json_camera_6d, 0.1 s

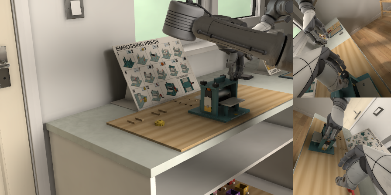R 470 -180 1665, 3 96 29, -97 9 -22, 29, tips 15 28 134, 25 73 135, 7 73 135, -11 43 71. L 349 -86 1515, 3 96 27, -64 22 -74, 27, tips 15 -29 134, 26 -72 135, 7 -72 135, -11 -45 68. Base. Camera 1281, -3 -96 -29
{"right": {"position": [0.470, -0.180, 1.665], "rotation": [0.240, 0.276, -0.931, -0.970, 0.094, -0.222], "gripper": 0.029, "thumb": [0.015, 0.028, 0.134], "index": [0.025, 0.073, 0.135], "middle": [0.007, 0.073, 0.135], "ring": [-0.011, 0.043, 0.071]}, "left": {"position": [0.349, -0.086, 1.515], "rotation": [0.772, 0.154, -0.617, -0.635, 0.225, -0.739], "gripper": 0.027, "thumb": [0.015, -0.029, 0.134], "index": [0.026, -0.072, 0.135], "middle": [0.007, -0.072, 0.135], "ring": [-0.011, -0.045, 0.068]}, "base": [0.000, 0.000, 0.000]}

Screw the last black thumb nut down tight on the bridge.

{"right": {"position": [0.470, -0.180, 1.665], "rotation": [0.240, 0.277, -0.930, -0.970, 0.094, -0.223], "gripper": 0.029, "thumb": [0.015, 0.028, 0.134], "index": [0.026, 0.073, 0.135], "middle": [0.007, 0.074, 0.135], "ring": [-0.011, 0.043, 0.070]}, "left": {"position": [0.352, -0.086, 1.514], "rotation": [0.952, 0.051, -0.302, -0.304, 0.274, -0.912], "gripper": 0.027, "thumb": [0.015, -0.029, 0.134], "index": [0.026, -0.072, 0.135], "middle": [0.007, -0.073, 0.135], "ring": [-0.011, -0.044, 0.070]}, "base": [0.000, 0.000, 0.000]}
